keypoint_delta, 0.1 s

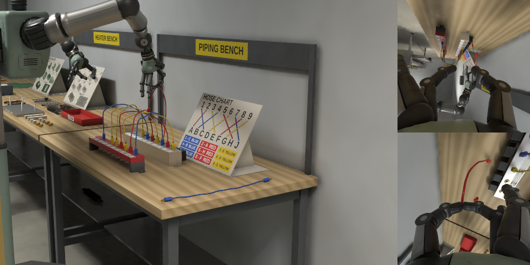R -192 334 2568, 23 94 25, -64 35 -69, 0, tips 0 -11 129, 23 77 145, 0 5 131, -23 78 145. L -551 311 2790, 54 61 -58, 74 0 68, 28, tips 0 24 145, 23 -103 129, 0 -22 146, -23 -102 129. Base. Camera 608, 0 21 98, 100 0 0

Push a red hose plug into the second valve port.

R506500511502499505497502498t500504498i500501500m500493496r500500500 L501501501496499496502499502t500500500i500500500m500500500 B492500493
